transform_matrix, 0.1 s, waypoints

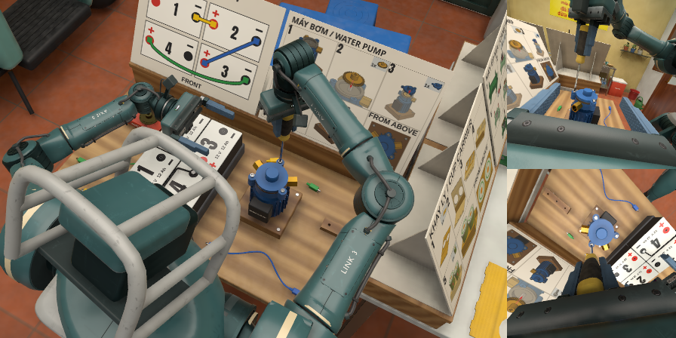R 507 -21 309, 0 -1 -100, -79 61 -1, 29. L 464 130 244, 0 -100 -1, -100 0 1, 110. Base. Camera -98 -231 1163, 48 22 -85, 47 -88 3
right matrix: -0.614 -0.789 0.002 0.507 -0.789 0.614 -0.013 -0.021 0.009 -0.010 -1.000 0.309; gripper: 0.029
left matrix: 0.007 -1.000 0.000 0.464 -0.006 0.000 -1.000 0.130 1.000 0.007 -0.006 0.244; gripper: 0.110
base: 0.000 0.000 0.000

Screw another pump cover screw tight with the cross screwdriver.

right matrix: -0.788 -0.615 -0.008 0.507 -0.615 0.788 -0.009 -0.022 0.012 -0.002 -1.000 0.300; gripper: 0.000
left matrix: 0.008 -1.000 0.000 0.464 -0.006 0.000 -1.000 0.129 1.000 0.008 -0.006 0.243
